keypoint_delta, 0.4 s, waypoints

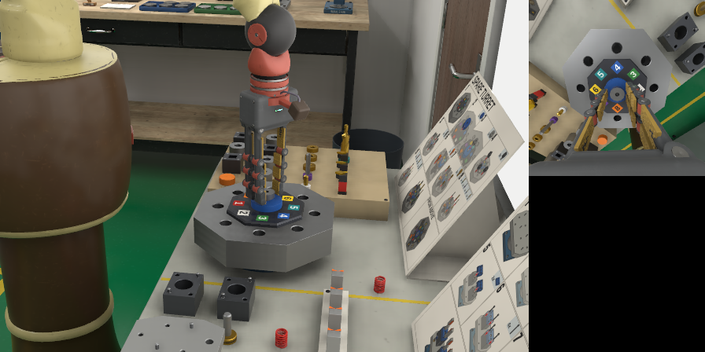R 14 490 1055, 0 100 1, -77 0 -64, 38. Base. Camera 572, 1 41 91, 100 -2 0

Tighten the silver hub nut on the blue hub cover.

R499501500485500482516500516
